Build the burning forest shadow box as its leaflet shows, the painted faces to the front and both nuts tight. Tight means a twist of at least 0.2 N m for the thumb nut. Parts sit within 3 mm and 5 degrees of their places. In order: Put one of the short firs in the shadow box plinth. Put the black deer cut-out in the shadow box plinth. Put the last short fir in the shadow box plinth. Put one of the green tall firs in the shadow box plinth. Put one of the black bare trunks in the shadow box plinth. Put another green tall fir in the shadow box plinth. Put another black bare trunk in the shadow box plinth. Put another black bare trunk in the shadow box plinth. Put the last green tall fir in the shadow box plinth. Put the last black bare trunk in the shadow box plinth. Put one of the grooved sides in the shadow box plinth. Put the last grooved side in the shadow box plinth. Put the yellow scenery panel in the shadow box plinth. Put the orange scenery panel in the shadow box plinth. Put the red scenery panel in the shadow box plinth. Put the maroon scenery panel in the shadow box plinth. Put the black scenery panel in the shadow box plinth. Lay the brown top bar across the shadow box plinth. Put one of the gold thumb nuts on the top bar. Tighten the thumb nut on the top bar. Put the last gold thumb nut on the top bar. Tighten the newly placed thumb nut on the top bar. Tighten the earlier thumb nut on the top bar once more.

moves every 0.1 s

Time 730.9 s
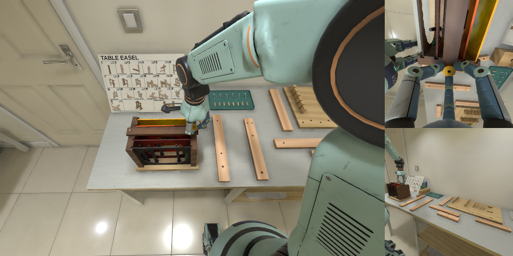C557 R503627333500600500546500589021t500481646i517509646m484509646e537514272

R500500500500540500500
R500500500500540500500
R500500500500540500500
R500500500500539500500
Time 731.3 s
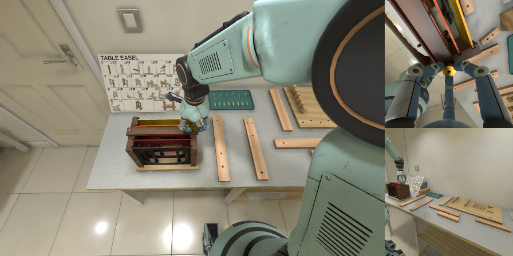C557 R503627333500600500588500548021t500481646i517509646m484509646e537514272

R500500500500539500500
R500500500500540500500
R500500500500540500500
R500500500500540500500
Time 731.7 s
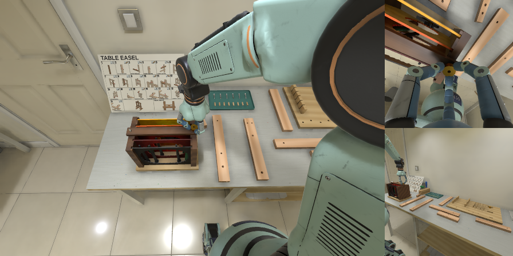C557 R503627333500600500600500490021t500481646i517509646m484509646e537514272

R500500500500540499500
R500500500500535499500
R500500500500520500500
Rt500505498i493498498m505495498
